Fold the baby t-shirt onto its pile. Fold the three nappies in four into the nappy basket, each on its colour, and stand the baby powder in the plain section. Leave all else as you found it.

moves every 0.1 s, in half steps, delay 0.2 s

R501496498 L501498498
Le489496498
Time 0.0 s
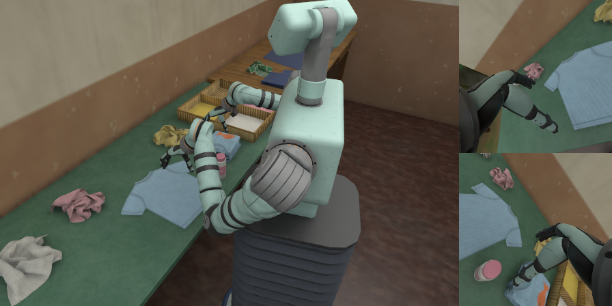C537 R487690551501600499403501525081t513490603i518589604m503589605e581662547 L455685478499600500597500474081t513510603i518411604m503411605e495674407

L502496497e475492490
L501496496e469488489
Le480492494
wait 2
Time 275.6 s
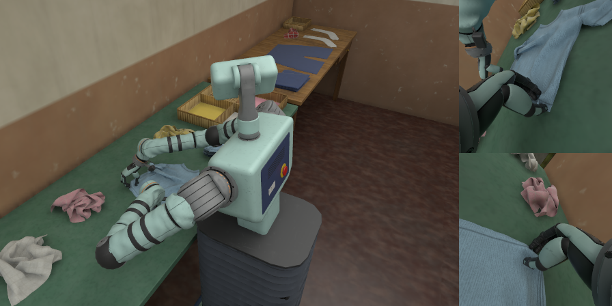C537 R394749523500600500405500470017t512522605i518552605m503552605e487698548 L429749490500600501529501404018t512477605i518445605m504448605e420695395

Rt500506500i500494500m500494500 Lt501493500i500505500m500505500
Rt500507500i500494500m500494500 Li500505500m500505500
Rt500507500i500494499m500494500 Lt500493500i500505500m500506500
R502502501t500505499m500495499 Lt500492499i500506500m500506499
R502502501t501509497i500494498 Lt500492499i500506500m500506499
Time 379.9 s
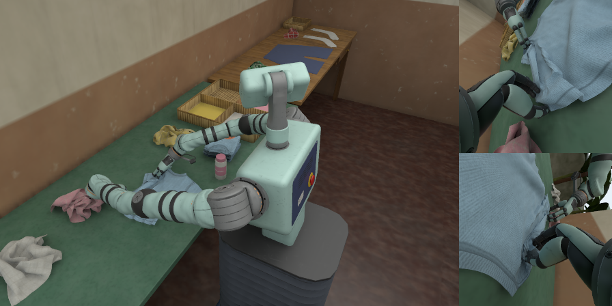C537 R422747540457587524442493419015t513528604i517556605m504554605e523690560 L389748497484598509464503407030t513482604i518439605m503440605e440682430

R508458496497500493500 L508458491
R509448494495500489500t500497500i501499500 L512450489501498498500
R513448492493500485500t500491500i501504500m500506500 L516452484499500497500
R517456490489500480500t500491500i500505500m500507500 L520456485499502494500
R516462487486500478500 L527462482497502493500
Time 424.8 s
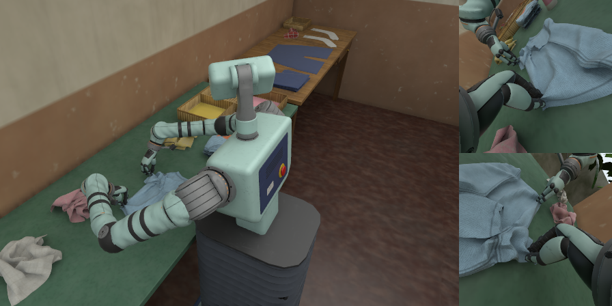C537 R411746540500600500438500422000t512530605i518542605m503543607e496695564 L394746492500600500460500408000t512469605i518457606m507457605e418696409

R479494510500504500500 L493496500m497510495
R479494510 L494494501
R480494508 L497494501
R485496507502502501500 L497494501m498511494
R492496502
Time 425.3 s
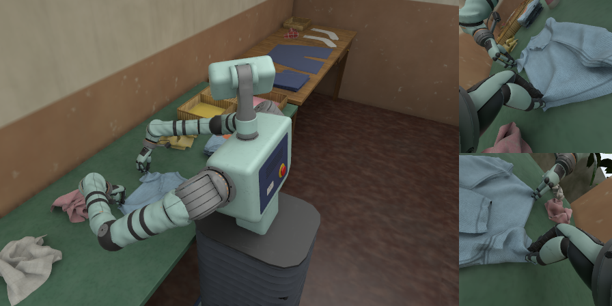C537 R405745543501600500436500423000t512530605i518542605m503543607e491692560 L392746492500600500460500408000t512469606i518457606m506457605e417695410

R500498500
hold
hold
hold
R501496498e492484504
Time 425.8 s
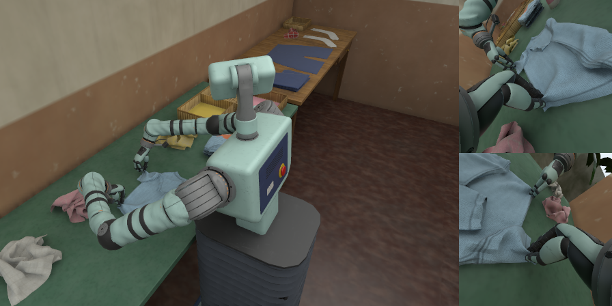C537 R403745544501600500435501424000t512530605i518542605m503543607e488691559 L391745492500600500460500408000t512469606i518457606m507457605e417695410

Re489468512
Re488462514
Re488464514
Re488464511
Re485464507
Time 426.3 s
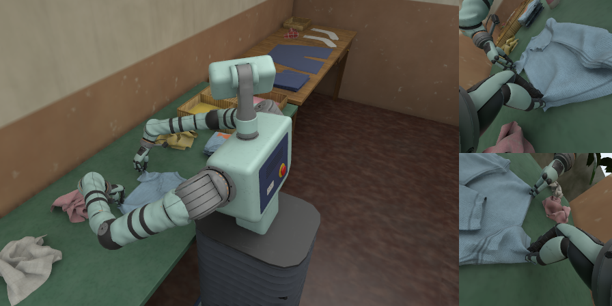C537 R403745544501600500435501424000t512530605i518542605m503543607e487686562 L391745492500600500460500408000t512469606i518457606m507457605e417694410

Re486470503
hold
hold
R503496499
hold
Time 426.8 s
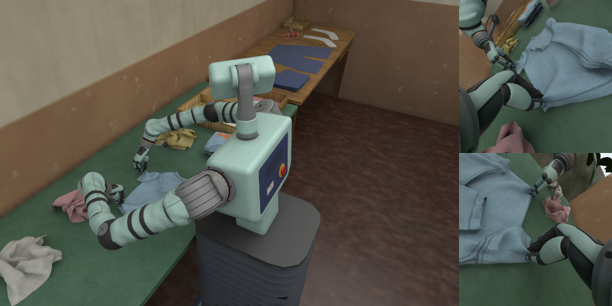C537 R403745544501600500435501424000t512530605i518542606m503543607e485677564 L391745492500600500460500408000t512469606i518457606m507457605e417694410

R506492499502500501500 L504494498501500503500
R508482498502498504500 L507490497504502508500
R512472496504496508500 L509488497507502512500
R517466492507496512500 L513486495509500516500
R521466490507496512500 L515486493510500517500
R524470490505496511500 L516486491512502518500
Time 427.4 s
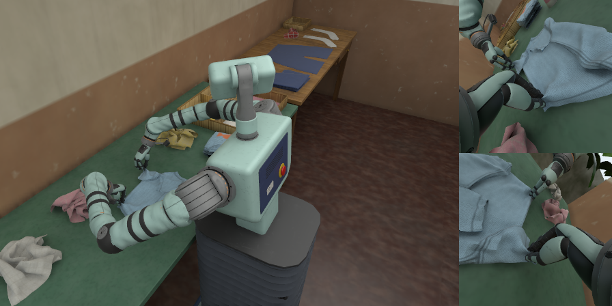C537 R404741544496600503436500423000t512530605i518542606m503543607e488675568 L392744492493600504459501409000t512469606i518457606m507457605e418695407

R528474488507496512500e524476526 L518488491509502518500
R532476485507496512500 L518490488509500518500
R536480483505498511500 L521492487510500517500
R537486482506498509500 L523494487509502516500
R538492480506496509500 L523496487509502516500
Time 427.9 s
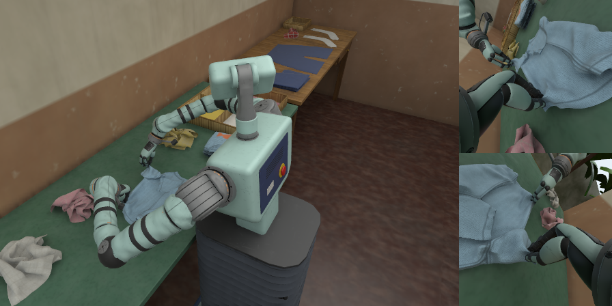C537 R411734541485598509439498421000t512530605i518542606m503543607e496668576 L396741490476596513459502409000t512469606i518457606m507457605e421698397

R538496480506496509500 L522498489509500516500
R538498480506496509500 L523498487507500515500
R536496479506496509500 L523498487507500515500
R537500477506498509500 L523500487509500516500
R539504478505498511500 L523500487510500517500
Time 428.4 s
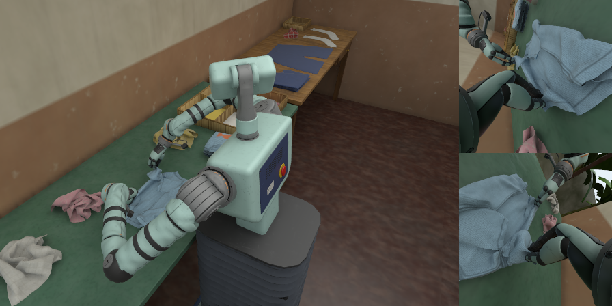C537 R420733536475596514442497419000t512530605i518542606m503543607e503665581 L401740487462590520458503409000t512469606i518457606m507457605e426702389

R540508481507496512500 L523502487510500517500
R538510483508496510500 L523506487509500518500
R534514482508496510500 L521508487509502518500
R526518486508496513500 L517510490509502518500
R520520489508498513500 L516510491509500518500
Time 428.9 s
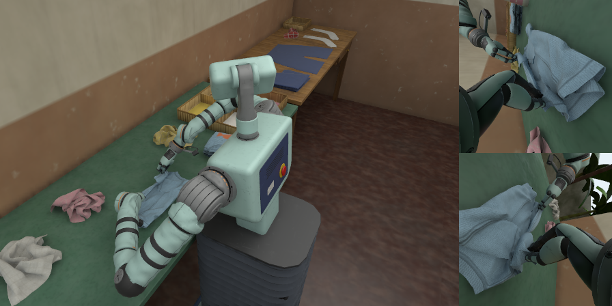C537 R430735531465592520444496417000t512530605i518542606m503543607e511670584 L407742484448581528457504410000t512469606i518457606m507457605e435708381

R518524491508498510500 L513512492511500520500
R515522493508496510500 L509512494509500516500
R509516494506498509500 L506510495507500512500
R505508496 L504504498504500508500
R503502499 L501500498
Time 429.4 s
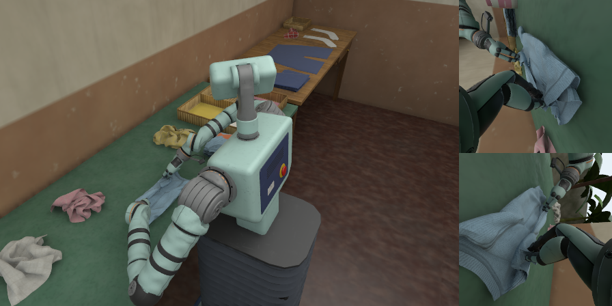C537 R434741529455586525447497415000t512530605i518542606m503543607e518680583 L409745482436569535456504410000t512469606i518457606m507457605e445713377

hold
hold
hold
Rt504529486i498482491m501490493 Lt504471486i498517491m497508495
Rt502513494i499496497m500502497 Lt502487494i499502498m497498498
Rt501495499i500511501m500512499 Lt501505499i500490500m498489500
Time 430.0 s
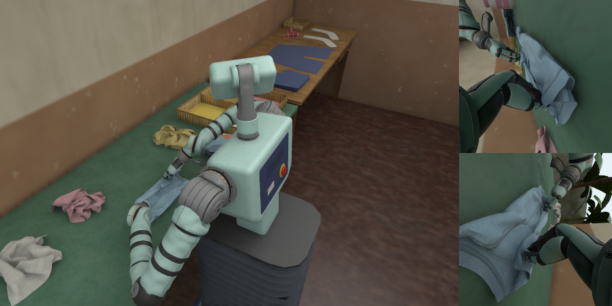C537 R434742529454585525447497415000t512530605i518542606m503543607e520682582 L409745482435567536456504410000t512469606i518457606m507457605e447714376

Rt500489500i500515500m500512500 Lt501511499i500486499m499489499
Rt501486500i500516499m501514499 Lt501514500i500485499m499487500
Rt500490500i500510499m500508500 Lt500510500i500491499m499492500
Rt500496500i500504500 Lt500504500i500497500m499496501
Rm500501500
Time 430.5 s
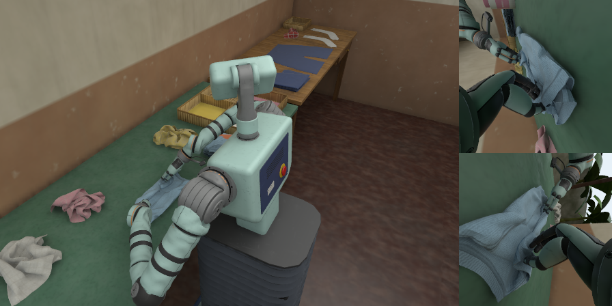C537 R434742529455585525447497415023t513521604i518558605m503557605e520682582 L409745482435567536456504410022t513478604i518443605m504444605e447714376

Ri500499500
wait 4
R505488496498498496500 L504488498496500495500
R506480495496498492500 L505478496493500488500
R506474495492500487500 L505470496490500483500
R505472493490500483500 L505468496487500479500
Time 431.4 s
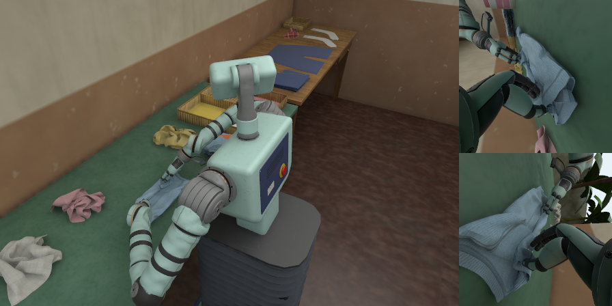C537 R435741529455586524447497415027t513519605i518559605m504559605e519681583 L410745482436568535456504410026t513480604i518442605m503442605e446713376

R503476495491500482500 L502470497487500477500
R498480499491502484500 L500474500488500475500e459476518
R496482502491502484500 L496476502488500475500
R496484502491502484500e471458500 L492478504485500475500
R491486503491502484500 L489480505485500475500
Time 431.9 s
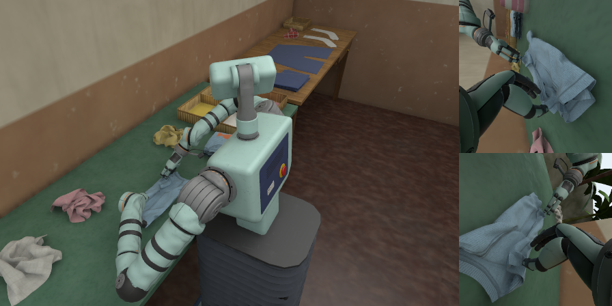C537 R436736527468593518446497416027t513519605i518559605m504559605e514671584 L411738481451583527457503410026t513480604i518442605m503442605e436707378

R485486504491504484500 L487482505487500477500
R484486506491504484500 L485482504487500477500
R483488508491502484500 L484484506487500477500
R480490508493502485500 L482486509488500475500
R477490509492504487500 L478486511488500475500
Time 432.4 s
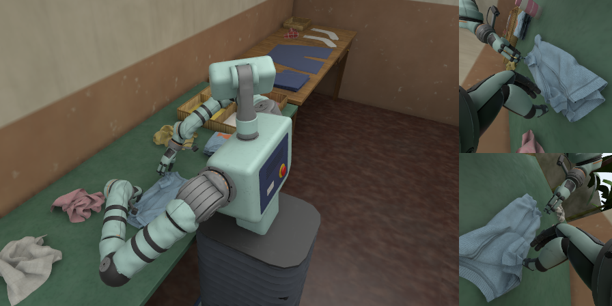C537 R433733529483598510444499417027t513519605i518559605m504559605e507661584 L408734482471595515457501410026t513480604i518442605m503442605e425698385

R473490511490504486500e475500488 L475490512487500477500
R471492514490502486500e474504485 L474492514487500479500
R475494512493502488500 L478494514490500483500
R482494509496502492500 L484496509493500488500
L493496503497498493500
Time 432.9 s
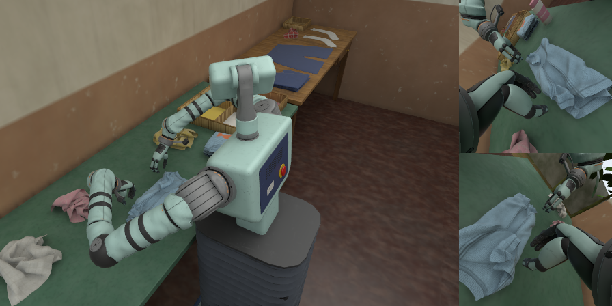C537 R426731532497600502442500419027t513519605i518559605m504559605e500660581 L402732485494600503457500410026t513480604i518442605m503442605e417691395

L500496500
R503498499
hold
Rt500499500i500502500m500501500
R503506495
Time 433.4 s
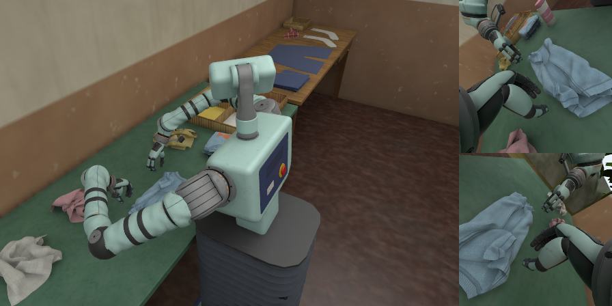C537 R423731533501600500441500419027t513519605i518559605m504559605e498661579 L400732486500600500458500409026t513480604i518442605m503442605e416690399

R504518491500498500500
R507528490500496500500
R508534491500496500500
R508538491
R511538491
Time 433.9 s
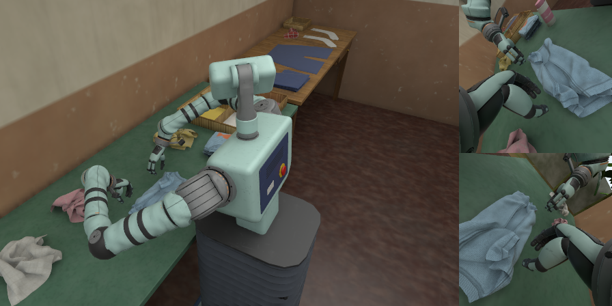C537 R424735532501600500442501418029t513518605i518561605m504560605e498664578 L400732486500600500458500409026t513480604i518442605m503442605e416690399

R522524489
R530508484
R540502481
R545500477e512488511
R543500476e509488508
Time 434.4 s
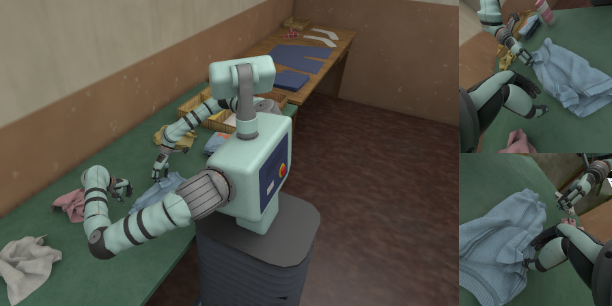C537 R428743529501600500443500418029t513518605i518561605m504560605e499668578 L400732486500600500458500409026t513480604i518442605m503442605e416690399

R539502478500498500500e510492507
R539502478
R540500477
R539498475
R537496477
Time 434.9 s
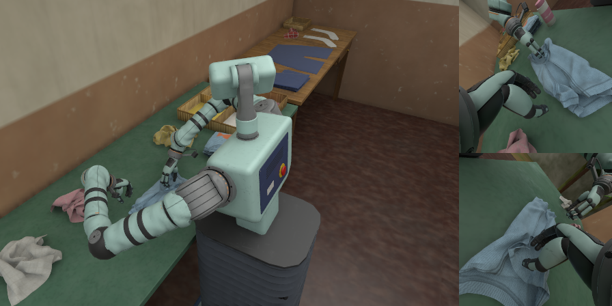C537 R439745523500600500443500418029t513518605i518561605m504560605e503665581 L400732486500600500458500409026t513480604i518442605m503442605e416690399

R531482487
R522466496
R513460502
R506460509
R499468519500498500500
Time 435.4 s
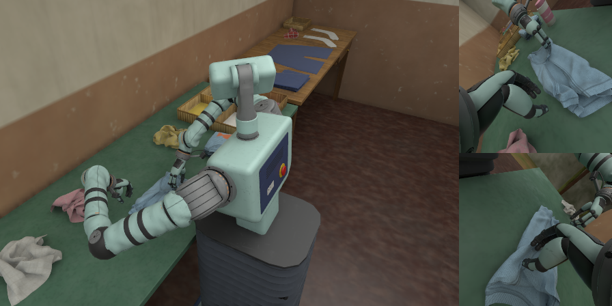C537 R447741519500600500443500418029t513518605i518561605m504560605e506663583 L400732486500600500458500409026t513480604i518442605m503442605e416690399

R492476526
R484478535500498500500
R478482539500496500500
R476488542
R476492539500498500500
